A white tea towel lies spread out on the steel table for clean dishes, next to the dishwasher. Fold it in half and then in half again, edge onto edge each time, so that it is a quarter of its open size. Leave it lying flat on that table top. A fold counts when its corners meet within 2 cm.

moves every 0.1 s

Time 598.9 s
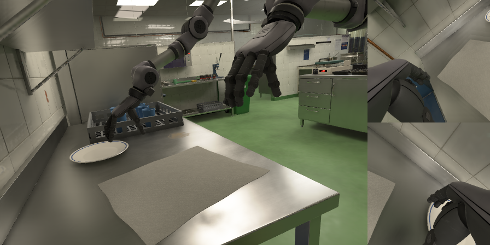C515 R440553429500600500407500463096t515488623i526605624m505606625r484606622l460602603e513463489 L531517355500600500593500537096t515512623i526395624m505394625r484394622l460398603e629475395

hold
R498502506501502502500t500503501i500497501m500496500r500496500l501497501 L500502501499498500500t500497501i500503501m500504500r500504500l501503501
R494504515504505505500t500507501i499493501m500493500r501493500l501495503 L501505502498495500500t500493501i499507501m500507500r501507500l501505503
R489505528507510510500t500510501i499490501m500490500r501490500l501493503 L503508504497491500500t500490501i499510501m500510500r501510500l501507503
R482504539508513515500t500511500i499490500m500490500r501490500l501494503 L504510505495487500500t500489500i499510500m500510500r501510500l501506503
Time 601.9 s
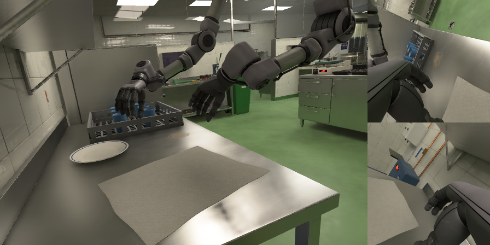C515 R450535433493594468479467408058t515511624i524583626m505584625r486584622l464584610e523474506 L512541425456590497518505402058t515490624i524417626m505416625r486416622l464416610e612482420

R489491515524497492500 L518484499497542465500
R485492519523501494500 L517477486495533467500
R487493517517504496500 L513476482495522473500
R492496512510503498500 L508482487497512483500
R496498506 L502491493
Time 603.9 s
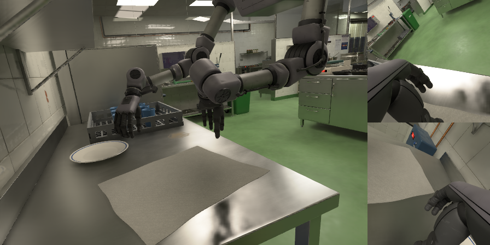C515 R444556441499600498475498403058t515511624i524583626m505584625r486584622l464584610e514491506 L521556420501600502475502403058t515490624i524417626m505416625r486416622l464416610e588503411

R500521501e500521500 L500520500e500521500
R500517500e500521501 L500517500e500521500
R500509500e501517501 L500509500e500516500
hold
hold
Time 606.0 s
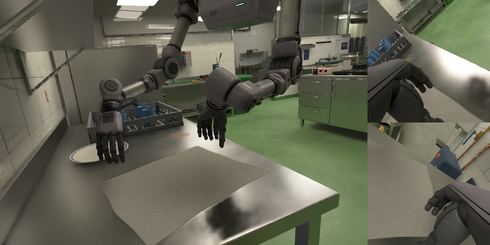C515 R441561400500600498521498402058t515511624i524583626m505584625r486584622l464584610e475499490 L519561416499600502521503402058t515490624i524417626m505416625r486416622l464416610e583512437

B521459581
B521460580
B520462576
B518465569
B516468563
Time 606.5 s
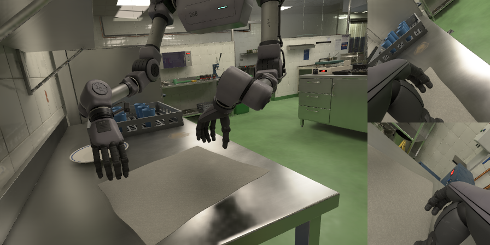C515 R447561378501600498544498410058t515511624i524583626m505584625r486584622l464584610e457499472 L519561412499600502545502411058t515490624i524417626m505416625r486416622l464416610e575512450

B514471555
B511477544
B508482535
B505488524
B503493513
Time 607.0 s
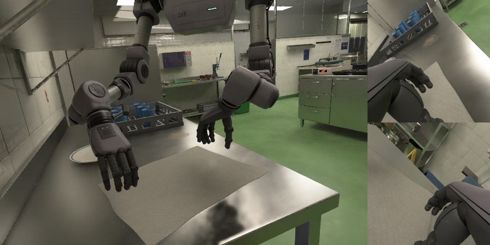C515 R455561364501600498559498420058t515511624i524583626m505584625r486584622l464584610e449499460 L520561411498600502560502420058t515490624i524417626m505416625r486416622l464416610e569512456

hold
hold
hold
hold
hold
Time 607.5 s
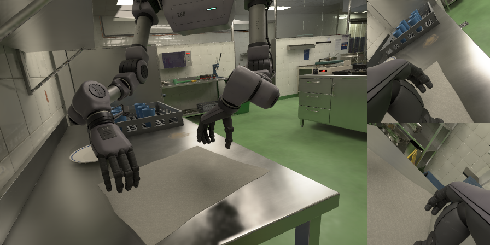C515 R455561364501600498560498420058t515511624i524583626m505584625r486584622l464584610e448500459 L520561411499600502560502420058t515490624i524417626m505416625r486416622l464416610e568512457

R499510501 L500510501
R499520502 L500520503
R498528503 L500528504
R499529502 L499529503
R499524501 L500524501
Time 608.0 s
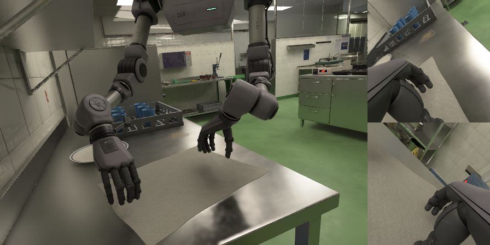C515 R454571365501600498560498420058t515511624i524583626m505584625r486584622l464584610e448498457 L520571412499600502560502420058t515490624i524417626m505416625r486416622l464416610e568512457

R500517500 L500517501
R500510500 L500510500
R500507500 L500507500
hold
hold
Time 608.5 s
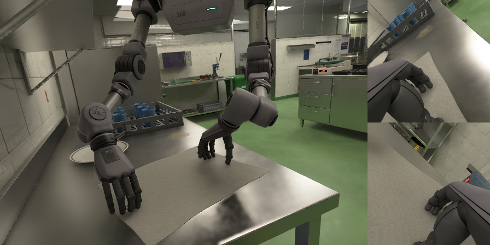C515 R454576364501600498560498420060t517508624i524583626m505584625r486584622l464584610e447496454 L519576411499600501560501420057t516489624i524417626m505416625r486416622l464416610e568511456

R501506504500499500500t498502500 Lt498501500
Rt498502500
R500505504t497503500 Lt498502500
Li500500499
Lm500501500
R501506504t497503500m500499500 L501506501
Rt498504500i500499499m500498500r500498500 Lt499499500i500502500m500502500r500502500
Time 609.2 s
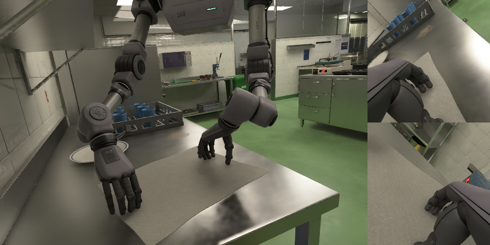C515 R454576364500600499560499420059t515509624i524583626m505584625r486584622l464584610e447496454 L519576411499600501560501420058t515489624i524417625m505417625r486416622l464416610e568512456

Rt499506500i500496499m500495500r500495500l501496500 Lt499495500i499506500m500505500r500505500l501504500
R500506504i500495500 L501506502
Ri500495500m500495500r500495500 Li500505500m500505500r500505500
Rt500506500i500496500m500495500r500495500l501497500 Lt500495500i500504500m500505500r500505500l501503500
Ri500495500m500495500r500495500l501497500 Li500504500r500505500l501503500
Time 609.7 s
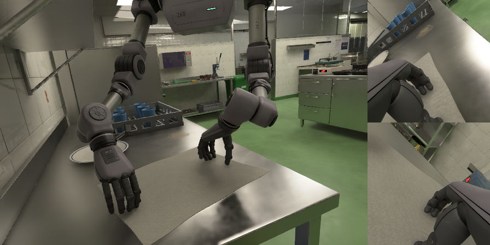C515 R454576364500600499560499420052t515510624i523577625m505578625r487577622l465579610e447495453 L519576411499600501560501420050t515488624i523423625m505423625r487423622l465421610e568512456

Rm500495500r500495500l501497500 Lt500495501i500504501m500504501r500505500l501503500
Rt500506500i500496500m500496500r500495500l501497500 Lt500495501i500504501m500504501r500505500l501503500
Ri500496500m500496500r500495500l501497500 Li500504500m500505500r500505500l501503500
Rt500506500i500496500m500496500r500495500l501497500 Lt500494500i499506500m500506500r500505500l501503500
Rt500506500i500496500m500496500r500495500l501497500 Li499506500m500506500r500505500l501504500
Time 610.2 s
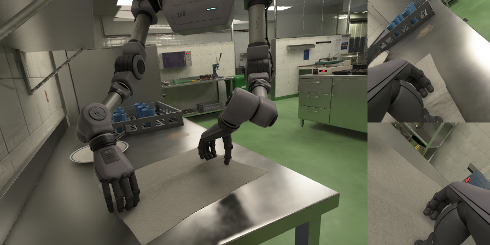C515 R454576363500600499560499420044t515512624i523571625m505571625r487569622l466574610e447495453 L519576411499600501560501420042t515486625i523428625m505429625r487431622l466426610e568512456

Ri500496500m500496500r500495500l501497500 Lt500494500m500505500r500505500
Rt500506500i500496500m500496500r500495500l501496500 Lt501494500i499505500m500506500r500505500l501504500
Rt500506500i500496500m500496500r500495500l501496500 Lt501494500i499506500m500506500r500505500l501504500
Rt500506500i500496500m500496500r500495500l501495500 Lt501493500m500506500r500505500l501505500
Ri500496500m500496500r500495500l501494500 L502507504t501493500i499505500m500506500r500505500l501506500
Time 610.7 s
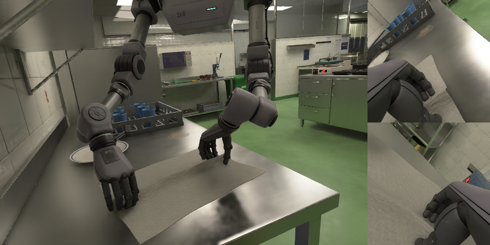C515 R454576363500600499560499420036t515515624i522566625m505566625r488562622l467569610e447495453 L519576411498600501560502420030t514482624i522436625m505437626r488438622l467432610e568511456

Rt500506500i500496500m500496500r500495500l501494500 Lt501493500i499505500m500506500r500505500l501506500
Rt500506501i500496500m500496500r500494500l501494500 Lt501493500i500505500m500506500r500505500l501506500
Ri500496500m500496500r501494500l501494500 Lt501493500i500505500m500506500r500505500l501506500
Rt500506500i500496500m500496500r501494500l501493500 Lt501492500i500505500m500506500r500506500l501506500
R502507505t500508500i500495500m500496500r501494500l501493499 Lt501492500i500505500m500506500r501506500l501507500
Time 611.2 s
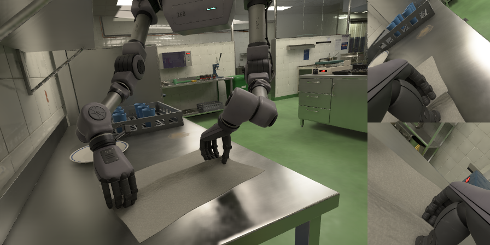C515 R454576363500600499560499420026t515518624i522560625m505560625r489554622l469559610e447495453 L519576411498600501560501420016t514476625i521444625m505446626r489446622l469441610e567511456

Rt500503500i500495500m500496500r501494500l501493499 Lt501491500i500505500m500506500r501506500l501507499
Ri500495500m500496500l501494500 Lt501491500i500505500l501507499
Ri500495500m500496500 Lt501491499i500505499l501505500
Ri500495500m500496500l501496500 Lt501490498m500503499
Ri500495499m500495500 Lt503477493i499510496m500507497
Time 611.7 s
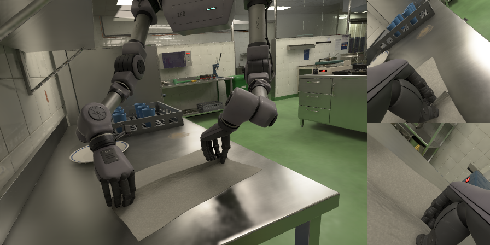C515 R454576363500600499560499420016t515521624i521552626m505553625r489547622l471550610e447495453 L519576411498600500560501420003t514469625i521450625m505452626r489452622l471451610e568512456

Ri500495499m500495500 Lt505466486i499517493m500510495
Rm500495500 Lt505463483i498519491m500511494
Rt500512499i500497499m500500499
Rt502525494i499491496m500497498 Lt505464483
Rt503536488i499485493m500494496
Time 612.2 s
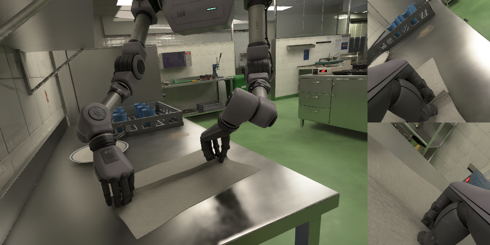C515 R454576364500600499560499420002t515530623i520546624m505547624r489547622l472548609e447495453 L519576411498600501560502420000t514466624i521451625m505452626r489453622l472451610e567511456

Rt504532487i499484492m500492496
hold
R502506505500500499500t504532486i499483491m500491496
Rt504533486
hold
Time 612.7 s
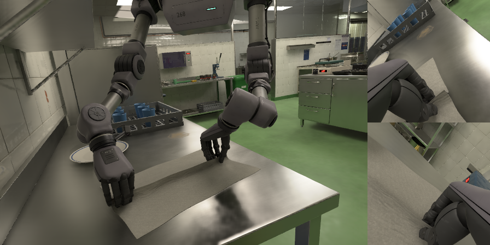C515 R454576363501600498560498420000t515532623i520546624m505546624r489547622l472548609e447495453 L519576411498600501560502420000t514466624i521451625m505452626r489453622l472451610e567511456

hold
hold
hold
R504499504 L506500502
R506492504 L509493500
R509481501 L511482497
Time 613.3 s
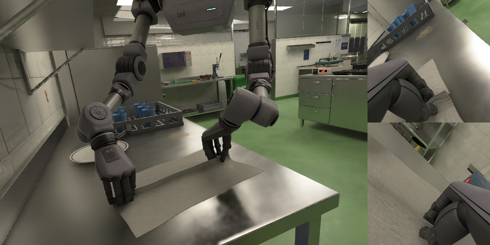C515 R455575365501600499560498420000t515533623i520547624m505547625r489547622l472548609e448497455 L521575412498600502560502420000t514466624i521451625m505452626r489452622l472451610e569512456

R510472496 L512472492
R515468495 L518468488
R521467495500501500500 L525467485500501500500
R528465493500502500500 L534465481497500501500
R531464491501503500500 L539465478494499503500
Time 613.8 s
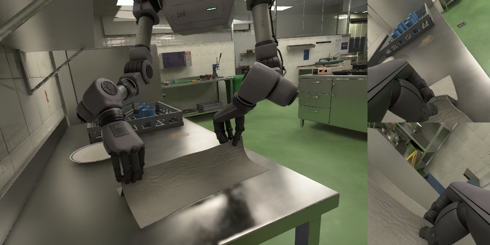C515 R464558362501600498559498419000t515533623i520547624m505547625r489547622l472548609e454501460 L531558405498600500560501420000t514466624i521451625m505451626r489452622l472451610e579511453

R533467492501504500500 L542468478493499503500
R532472492501504499500 L540473479494501502500
R529478493500505499500 L537478480495503501500
R528482492499506498500 L534482480494505500500
R527485493498506496500 L533485481493506499500
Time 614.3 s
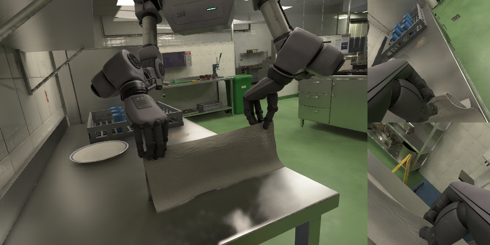C515 R480544359502600498552497415000t515533623i520547624m505547625r489547622l472548609e466501459 L551545395495599489557494418000t514466624i521451625m505451626r489452622l472451610e599505447

R525487494498505494500 L532487482493507498500
R523488493503504492500 L531489483493508498500
R520490493509502491500 L527490485493508498500
R514492493509501493500 L520493489495507499500
R509496496506500495500 L512496493497505499500
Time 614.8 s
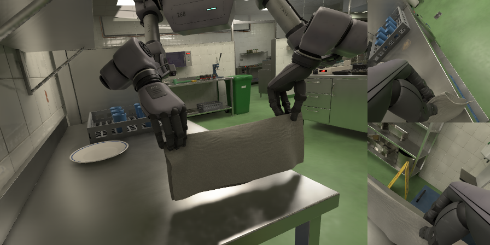C515 R492539356514599505546498411000t515533623i520547625m505547625r489547622l472548609e471498454 L566539387495597478546482413000t514466624i521451625m505451626r489452622l472451610e611498443

R505499499503500498500 L507499497
hold
hold
hold
hold
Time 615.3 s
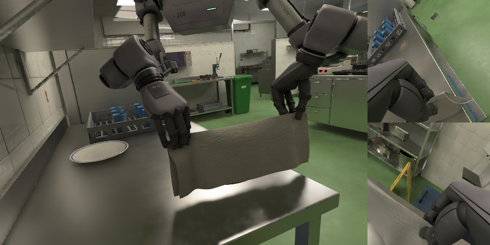C515 R493538356516598508546500411000t515533623i520547625m505547625r489547622l472548609e471497452 L568538386496597477544481412000t514466624i521451625m505451626r489452622l472451610e612497442

hold
hold
hold
hold
hold
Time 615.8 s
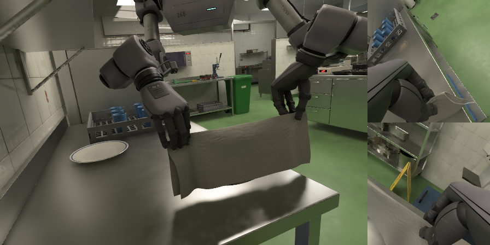C515 R493538356516598508546500411000t515533623i520547625m505547625r489547622l472548609e471497452 L568538386496597477544481412000t514466624i521451625m505451626r489452622l472451610e612498442

hold
hold
hold
hold
hold
